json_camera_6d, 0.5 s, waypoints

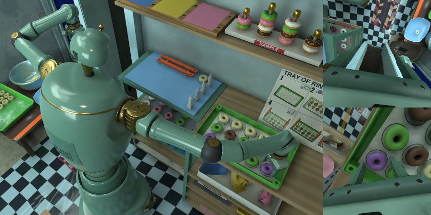R 468 262 1155, 3 64 77, -24 -74 62, 64. L -472 -365 1535, 3 64 77, -82 -42 38, 110. Base. Camera 1105, -3 -64 -77
{"right": {"position": [0.468, 0.262, 1.155], "rotation": [-0.970, 0.205, -0.132, -0.242, -0.744, 0.622], "gripper": 0.064}, "left": {"position": [-0.472, -0.365, 1.535], "rotation": [-0.564, 0.649, -0.510, -0.825, -0.417, 0.382], "gripper": 0.110}, "base": [0.000, 0.000, 0.000]}

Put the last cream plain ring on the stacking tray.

{"right": {"position": [0.446, 0.167, 1.117], "rotation": [-0.978, 0.190, -0.082, -0.199, -0.754, 0.627], "gripper": 0.096}, "left": {"position": [-0.472, -0.365, 1.535], "rotation": [-0.564, 0.649, -0.510, -0.825, -0.417, 0.382], "gripper": 0.110}, "base": [0.000, 0.000, 0.000]}
